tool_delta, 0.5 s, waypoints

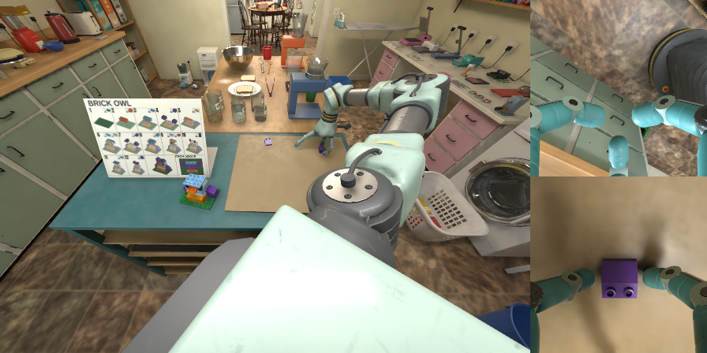R 254 543 627, 0 100 0, -51 0 -86, 102, tips 0 -33 146, 29 17 147, -95 55 129. L -523 338 -222, 0 100 0, 41 0 91, 27, tips 0 22 133, 18 -11 133, -18 -10 133. Base. Head -54 50. Camera 1431, 0 77 64, 100 0 0

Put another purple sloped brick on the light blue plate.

R500500500500500500474t500509500i485491500m498501498 L500500500500500500499t500500500i500501500m500500500 B500500500
